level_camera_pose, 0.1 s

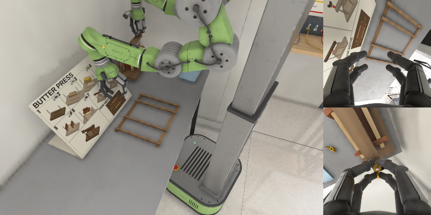R -138 652 1218, 0 100 0, -68 0 74, 0, tips 18 -9 145, 18 5 145, -18 9 145, -18 -4 146. L -194 658 694, 26 96 -10, 97 -26 -2, 46, tips 18 30 146, 18 -31 147, -18 -31 146, -18 31 146. Base. Camera 819, 0 74 68, 100 0 0
R466663554500600500432500574000t500500500i500500500m500500500r500500500 L451665424526596490597474498046t500500500i500500500m500500500r500500500 B500500500

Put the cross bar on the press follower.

R465663554500600500432500574000t500499500i500501500m500501500r500499501 L452665424526596490597474498046i500499499
